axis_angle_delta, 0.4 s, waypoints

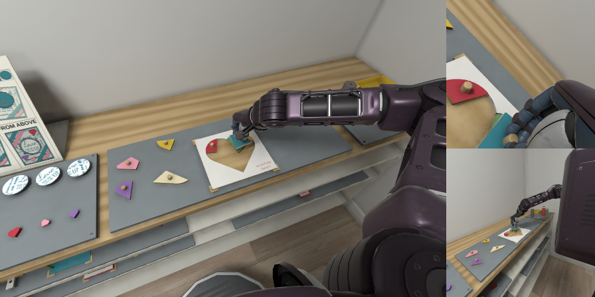R 474 -227 70, 1 1 -100, 100 8 1, 4, tips 13 30 104, 20 48 105, 5 45 105, -8 35 48, -18 34 44. Base. Head -22 52. Camera 120 -31 528, 57 -23 -79, -37 -93 0

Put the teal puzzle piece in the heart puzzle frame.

position: 1.6 3.1 -0.6; rotation: 0.01 -0.03 -1.00 14.7; gripper: 0.0; thumb: 0.1 0.6 -0.2; index: -0.1 -0.5 -0.2; middle: 0.0 -0.2 -0.1; ring: 0.0 -0.1 0.1; little: 0.0 0.0 0.0
base: 0.0 0.1 0.0
